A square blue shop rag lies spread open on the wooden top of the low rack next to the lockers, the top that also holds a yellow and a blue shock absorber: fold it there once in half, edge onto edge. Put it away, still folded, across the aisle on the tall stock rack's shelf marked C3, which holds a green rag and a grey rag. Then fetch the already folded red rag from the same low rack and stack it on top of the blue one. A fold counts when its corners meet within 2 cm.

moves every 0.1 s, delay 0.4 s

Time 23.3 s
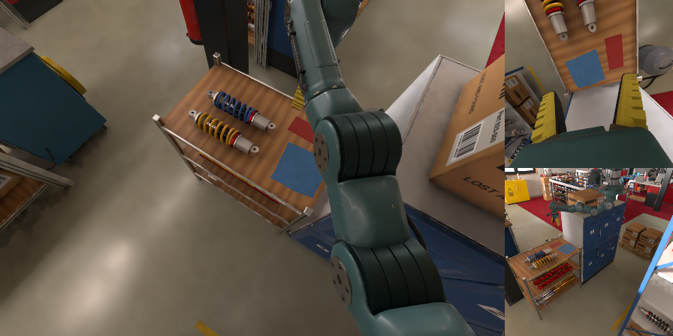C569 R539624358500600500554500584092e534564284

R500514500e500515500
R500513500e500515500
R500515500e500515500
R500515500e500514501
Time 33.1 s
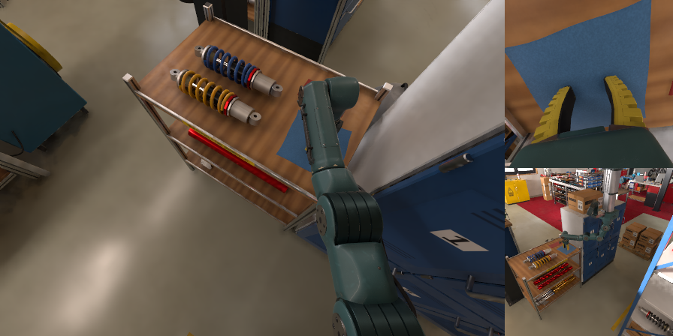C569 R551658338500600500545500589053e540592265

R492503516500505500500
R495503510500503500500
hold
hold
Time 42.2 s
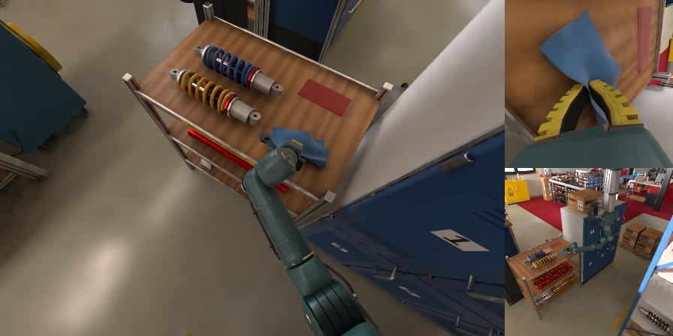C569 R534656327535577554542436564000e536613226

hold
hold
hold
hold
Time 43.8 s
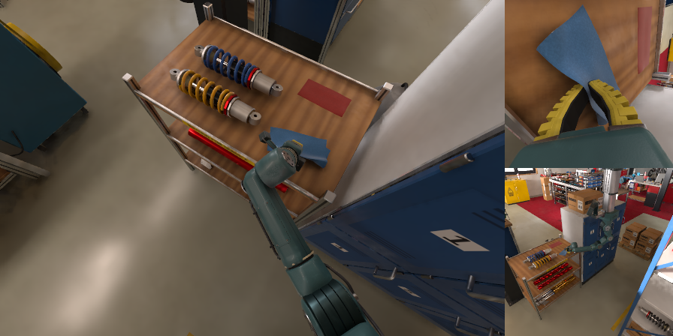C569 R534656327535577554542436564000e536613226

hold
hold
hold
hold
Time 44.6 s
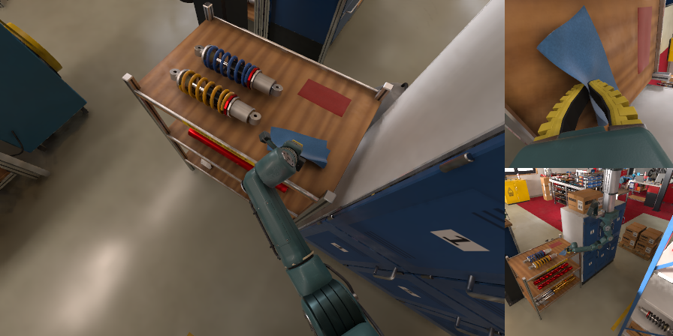C569 R534656327535577554542436564000e536613226

hold
hold
hold
hold
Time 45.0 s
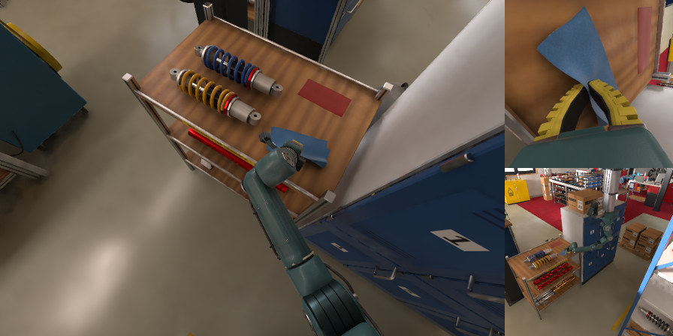C569 R534656327535577554542436564000e536613226

hold
hold
hold
hold
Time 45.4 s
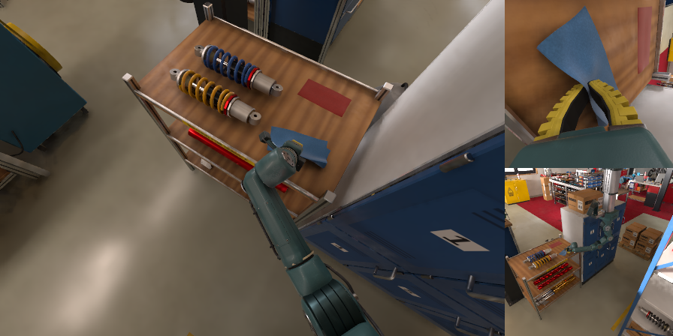C569 R534656327535577554542436564000e536613226

hold
hold
hold
hold
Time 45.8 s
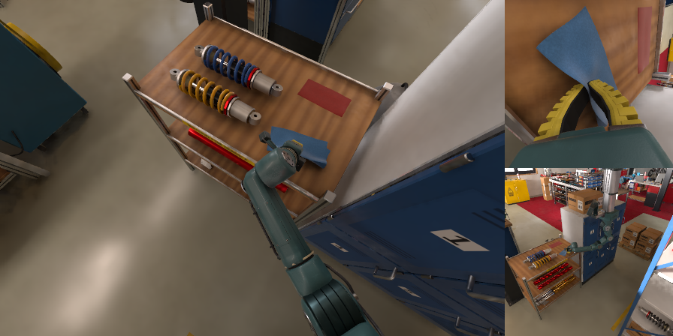C569 R534656327535577554542436564000e536613226

hold
hold
hold
hold
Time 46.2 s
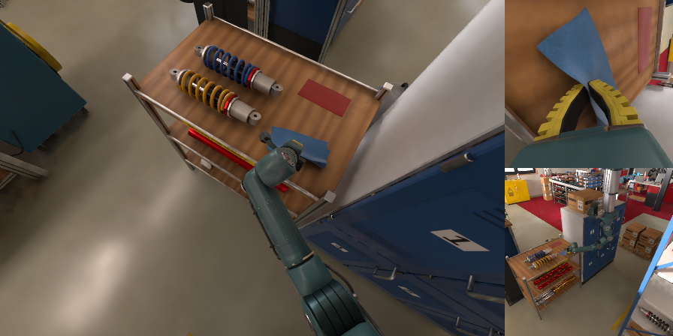C569 R534656327535577554542436564000e536613226

hold
hold
hold
hold
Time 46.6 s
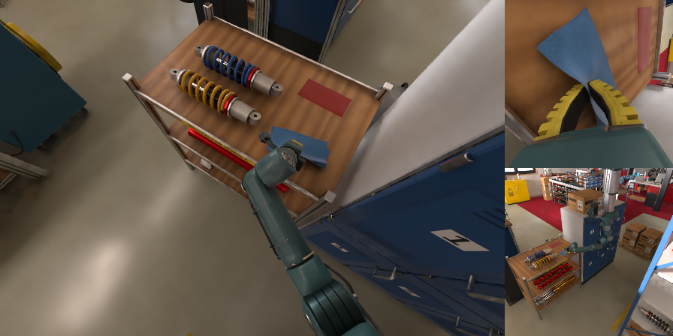C569 R534656327535577554542436564000e536613226

R500499500500500500514
R500498500
R500498500
R499498500
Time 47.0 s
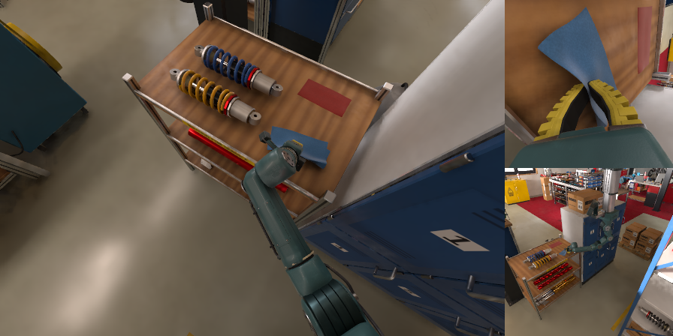C569 R534656327535577554542436564000e536613226

hold
hold
hold
R498494496500500500504
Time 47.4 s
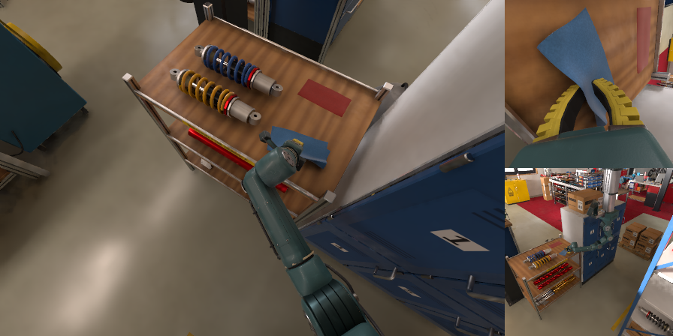C569 R534655327535577554542436564015e536613226

R496489492500500500503
R495486489
R495486490499500500503
R496486492497499502500
R497486495493500504507
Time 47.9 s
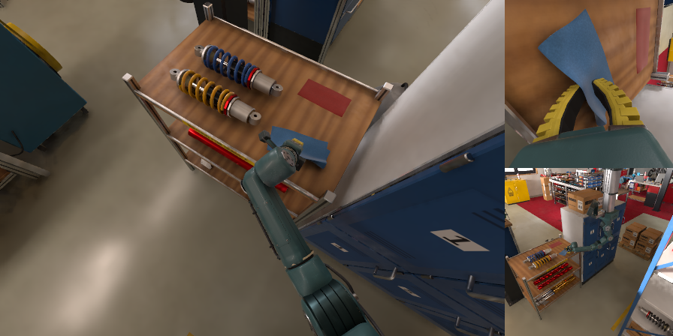C569 R533653326535576554542436564020e536612224

R500485497490500506500
R500482499488500508508
R502482498486500508500
R502483498485500509500
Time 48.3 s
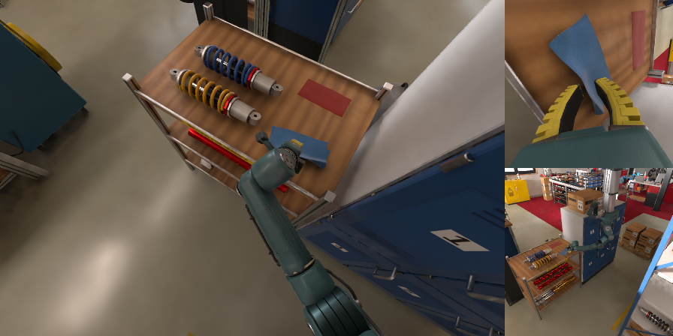C569 R531647322533579552543438566028e537611224

R504484500485500509500
R507484503486500509500
R508485505486500509500
R508486506486500509504
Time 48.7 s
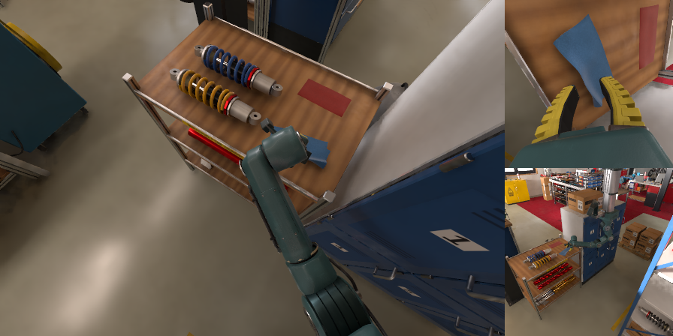C569 R532640321523590537549457576041e535605231

R508487506487500508500
R507489505489500507496
R505492502492500505500
R504494501494500503500
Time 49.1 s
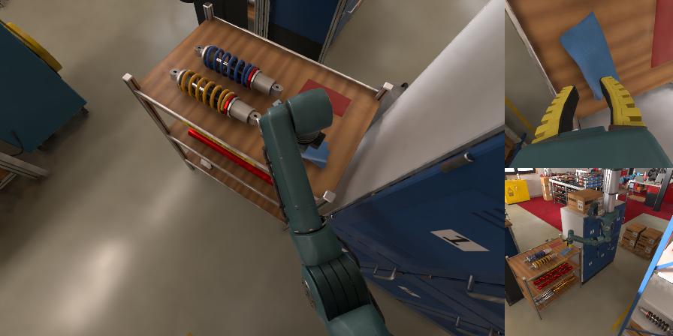C569 R534633322510598517553480583042e534598244

R502497500497500502500
R501499501
hold
hold
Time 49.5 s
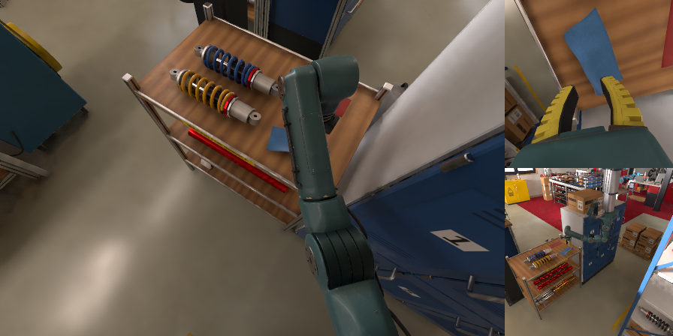C569 R537629324501600501554499584042e535593252

hold
hold
R507506501500500500491
R516513502500500500474
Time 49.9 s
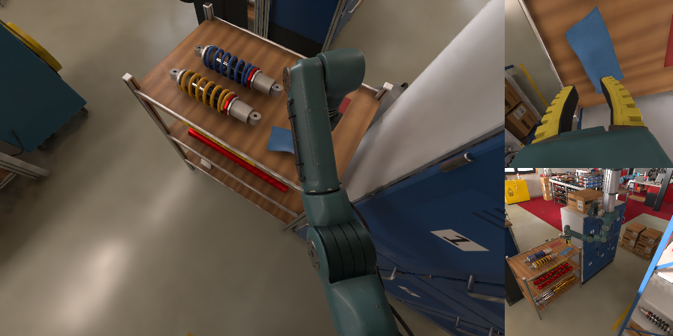C569 R537629324500600501554499584042e536592252

R526520504499501500500
R531524505500501500466
R532526505
R529526502500500500500
R521524502
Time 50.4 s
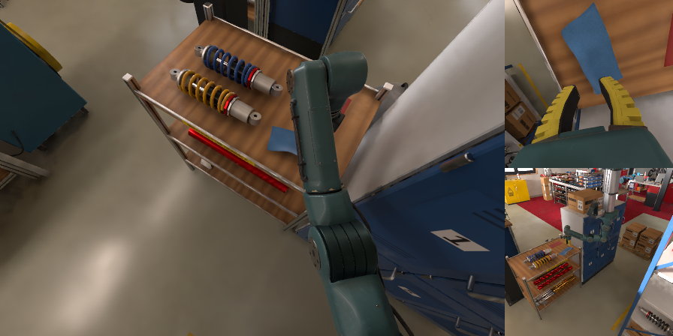C569 R542632325500600500554500584028e538594253

R513522501
R507521499
R505518498
R503511499
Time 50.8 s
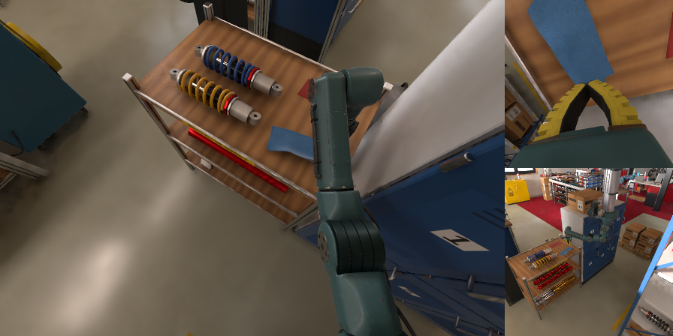C569 R555643327499600500554501584000e542596254

hold
hold
hold
R499506500
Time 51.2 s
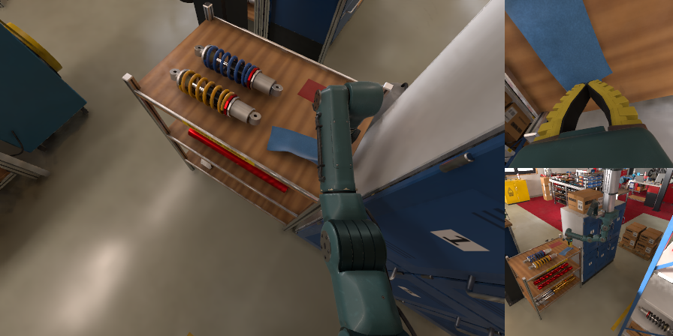C569 R558652326500600500554501584000e543599253

R498512499
R496511496
R494505493
R493501491
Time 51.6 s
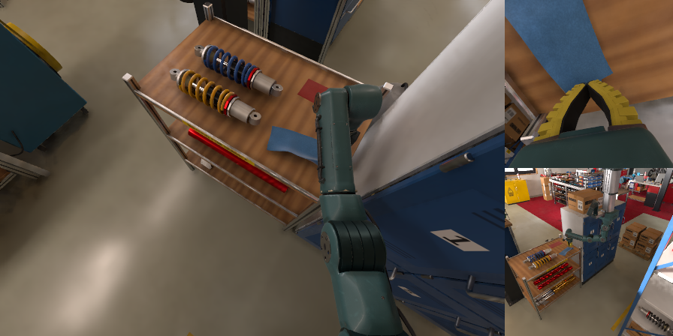C569 R558654326500600500554500584000e543599253

R493499489
R493499489
R493499489
R493500490
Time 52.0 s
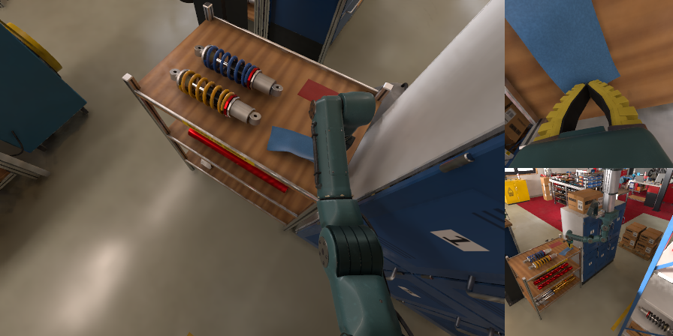C569 R556656324500600500554500584000e542601250

R493502491
R494503491
R495503491
R497501495
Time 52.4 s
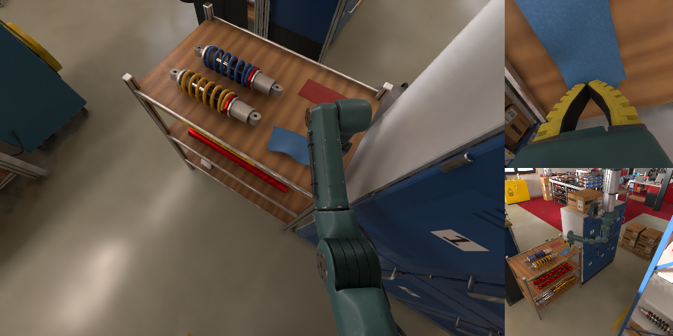C569 R553655319500600500554500584000e542603245

R499501498
hold
hold
R500500500
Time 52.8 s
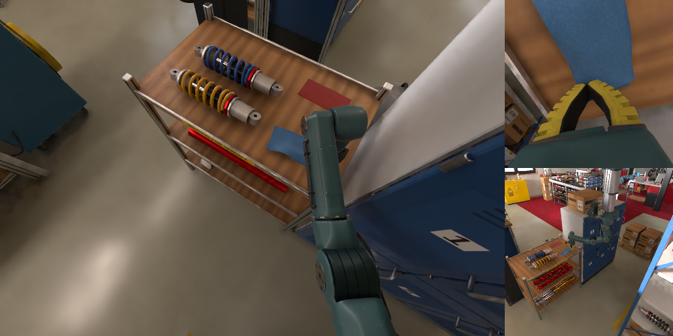C569 R550656316500600500554500584000e541604242

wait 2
R498503497
R497505495
R498505495
hold
